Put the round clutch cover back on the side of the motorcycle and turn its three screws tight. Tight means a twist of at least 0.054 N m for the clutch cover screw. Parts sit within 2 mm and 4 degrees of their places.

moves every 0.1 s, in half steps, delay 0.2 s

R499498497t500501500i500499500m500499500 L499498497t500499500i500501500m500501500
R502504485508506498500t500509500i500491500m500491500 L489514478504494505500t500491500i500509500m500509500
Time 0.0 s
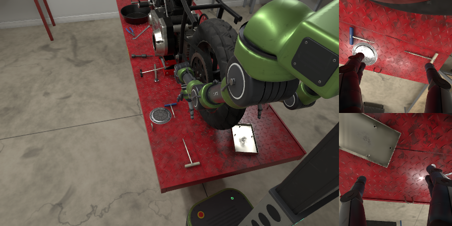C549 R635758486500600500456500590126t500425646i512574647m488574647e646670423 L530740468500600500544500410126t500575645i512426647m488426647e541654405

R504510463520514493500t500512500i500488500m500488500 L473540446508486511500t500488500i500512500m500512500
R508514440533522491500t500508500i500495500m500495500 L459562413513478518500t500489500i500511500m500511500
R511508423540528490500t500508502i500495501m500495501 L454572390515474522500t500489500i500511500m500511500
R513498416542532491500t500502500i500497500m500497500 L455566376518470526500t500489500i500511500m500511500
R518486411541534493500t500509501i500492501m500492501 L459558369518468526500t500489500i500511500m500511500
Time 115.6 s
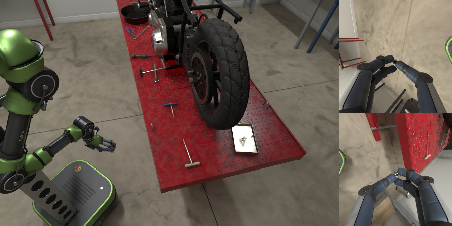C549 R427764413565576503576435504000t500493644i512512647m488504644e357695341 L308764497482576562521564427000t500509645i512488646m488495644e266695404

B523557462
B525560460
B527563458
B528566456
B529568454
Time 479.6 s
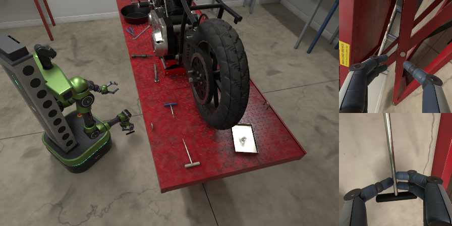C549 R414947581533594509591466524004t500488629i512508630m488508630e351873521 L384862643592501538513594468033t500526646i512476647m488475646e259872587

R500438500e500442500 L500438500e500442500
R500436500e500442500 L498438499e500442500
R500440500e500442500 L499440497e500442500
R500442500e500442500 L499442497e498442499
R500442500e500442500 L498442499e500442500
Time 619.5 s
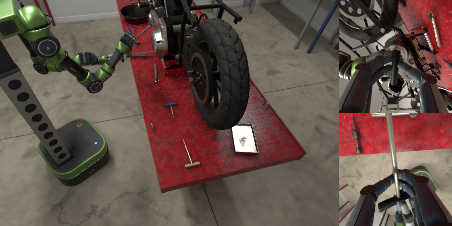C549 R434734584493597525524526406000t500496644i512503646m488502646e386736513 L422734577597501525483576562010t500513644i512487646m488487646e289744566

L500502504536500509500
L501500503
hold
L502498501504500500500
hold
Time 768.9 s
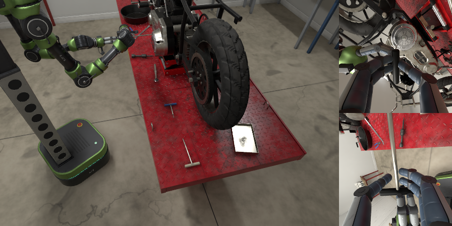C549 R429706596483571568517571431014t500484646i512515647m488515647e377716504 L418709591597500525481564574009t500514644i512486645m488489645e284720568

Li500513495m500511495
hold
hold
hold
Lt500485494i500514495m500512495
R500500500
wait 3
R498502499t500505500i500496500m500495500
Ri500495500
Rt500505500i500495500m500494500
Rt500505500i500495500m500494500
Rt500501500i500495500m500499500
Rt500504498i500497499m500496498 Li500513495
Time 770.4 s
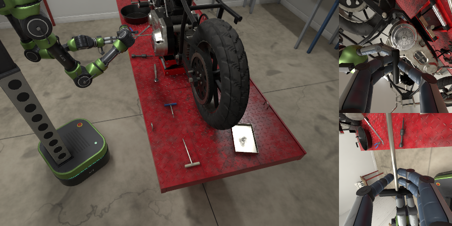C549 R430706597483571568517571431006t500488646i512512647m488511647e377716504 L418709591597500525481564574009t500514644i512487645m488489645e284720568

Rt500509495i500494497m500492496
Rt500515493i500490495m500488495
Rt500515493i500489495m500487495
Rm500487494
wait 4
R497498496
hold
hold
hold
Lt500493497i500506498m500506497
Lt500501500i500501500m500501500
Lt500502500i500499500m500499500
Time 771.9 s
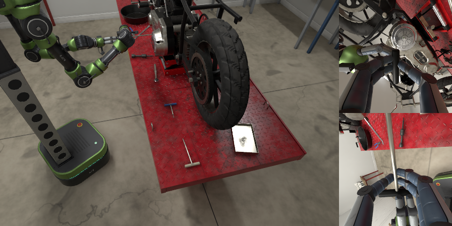C549 R430706596483571569517571431002t500490645i512509646m488509647e377716504 L418709591597500525481564574011t500515644i512486646m488488646e284720568

Lt500503500i500498500m500498500
Lt500503500i500496500m500496500
Lt500508500i500492500m500490500
Lt500508501i500490501m500489501
Li500494501m500492501
hold
Lm500499500
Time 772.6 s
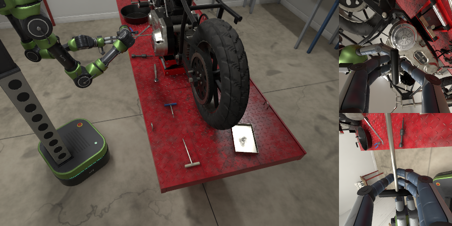C549 R430706596483571568517571431002t500491645i512509646m488509647e377716504 L418709592597500525481564574027t500523645i512478646m488479646e284720568

L497498498
Rt500508497i500491496m500491497 L492498498
Rm500492497 L484498496i500503499
R499496497t500507497 L470500492i500504499
Rt500508496i500492496m500492496 L449500490
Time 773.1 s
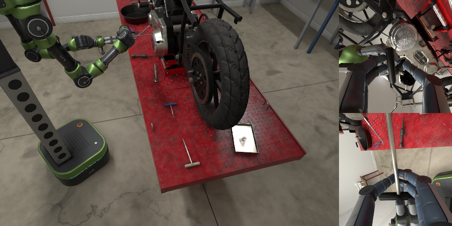C549 R429706596483571568517571431000t500496643i512506645m488504645e377716504 L418709591597500525481564574034t500525645i512473647m488475647e284720568

L421498490i500504499
Rt500509495i500493497 L403494501497500498500i500502500
Rt500508496 L395488519488500498500i500500501
L396484538478500494500i500499500
L401482554472500493500i500499500
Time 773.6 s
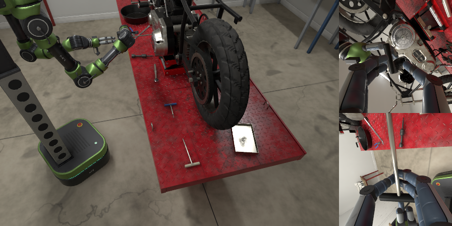C549 R430706596483571569517571431000t500497642i512504644m488503645e377716504 L406709590597500525481565574032t500525645i512477646m488476647e270720568

L408482563468500491500
L409480568468500491500
L411480569468500491500
L410480567468498491500
L422480553473498492500
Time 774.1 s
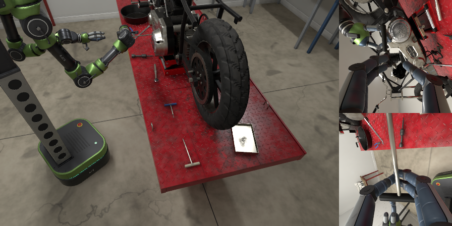C549 R430706596483571569517571431000t500497642i512504644m488503645e377716504 L390706599597500525484577562032t500525645i512476647m488476647e257718566

L447486532
hold
L490496506497500498500
hold
hold
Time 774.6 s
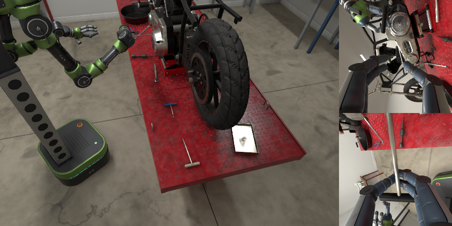C549 R430706596483571569517571431000t500497642i512504644m488503645e377716504 L377703609597500525487586549032t500525645i512476647m488476647e248715558

hold
hold
L524500477503500499500t500498500i500501500m500501500
L550502455504500500500t500493498i500505499m500505499
L573506435506500501500t500497500i500502500m500502500
L584506428508500502500t500501500
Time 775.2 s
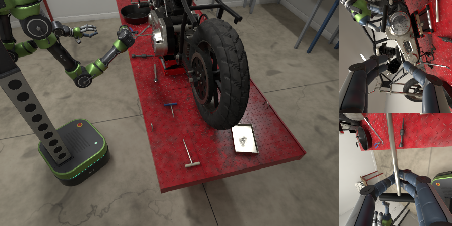C549 R430706596483571568517571431000t500497642i512504644m488503645e377716504 L377703609597500525487587549032t500525645i512476647m488476647e248715557

R498498499 L586506424508500502500t500503501
L587504423508500502500
L586504420508500502500
L587506423508500502500
L592508437508502502500
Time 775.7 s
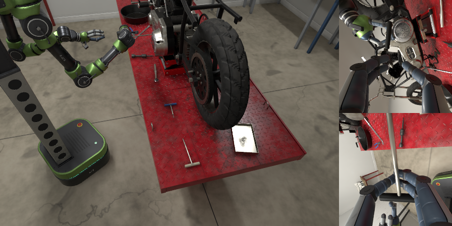C549 R430706596483571568517571431000t500498642i512504644m488503645e377716504 L392705596597500526486584552028t500523645i512478646m488478646e260719567

L593508456
L579506478
L558504494
L540500502
L530498508500500500500
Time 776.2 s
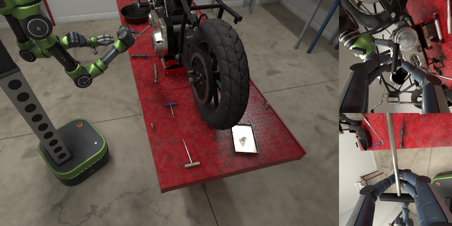C549 R430706596483571568517571431000t500498642i512504644m488503645e377716504 L410706586597500525485581556028t500523645i512478646m488478646e277720568

L527498506
L525498505
L519498504
hold
hold
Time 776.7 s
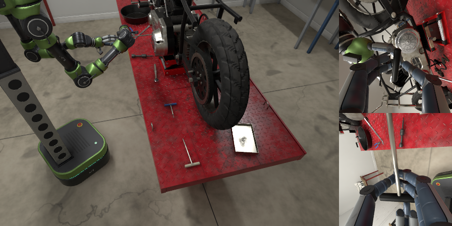C549 R430706596483571569517571431000t500498642i512504644m488503645e377716504 L417706587597500525485581556028t500523645i512478646m488478646e284720568

hold
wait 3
L497502501
L497504501
hold
L497502501
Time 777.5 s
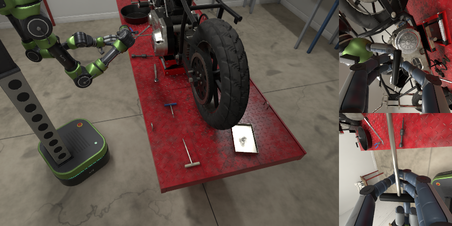C549 R430706596483571569517571431000t500498642i512504644m488503645e377716504 L419707587597500525485581556028t500523645i512478646m488478646e285720568

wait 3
Lt500496500i500504500m500504500
Lt500495500i500505500m500505500
Lt500495500
Lt500495500i500505500m500505500
Lt500495500i500505500m500505500
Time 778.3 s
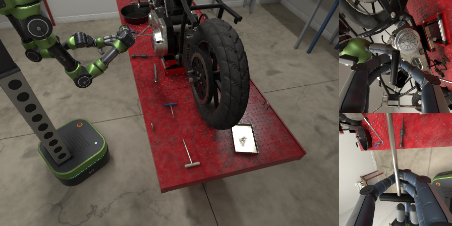C549 R430706596483571569517571431000t500498642i512504644m488503645e377716504 L419707587597500525485581556023t500521645i512481646m488480647e285720568

Lt500498499i500502499m500502499
Lt500489496i500508497m500508497
Lt500484492i500512495m500512495
Lt500481491i500515494m500515494
Lm500515494
Li500515494
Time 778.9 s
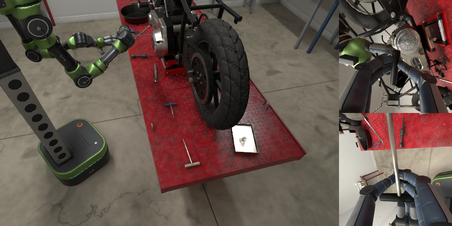C549 R430706596483571569517571431000t500498642i512504645m488503645e377716504 L419707587597500525485581556009t500513644i512487646m488486646e285720568

hold
Li500514494
hold
hold
Rt500506497i500495498m500494497
Rt500498500i500501500m500501500 Lt500484492
Rt500489502i500508501m500509501
Rt500487503i500510502m500511502
hold
Ri500505501
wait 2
